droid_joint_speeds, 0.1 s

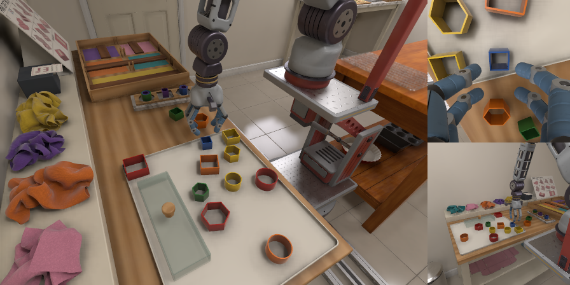R joints -2 34 129 0 17 16, 651 18 914, 0 0 -100, 97 -23 0, 43, tips 18 -30 147, 18 29 147, -18 29 146, -18 -29 146. Torso joints 504. Base. Camera 914 527 1359, -37 -65 -67, -88 47 4

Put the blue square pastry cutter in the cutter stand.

[0.00, 0.20, -0.04, 0.00, -0.16, 0.00, 0.66, 0.000, 0.000, 0.000, 0.000, 0.000, 0.000, 0.000, 0.000, 0.000, 0.000, 0.000, 0.000, 0.000, 0.000, 0.000, 0.00]
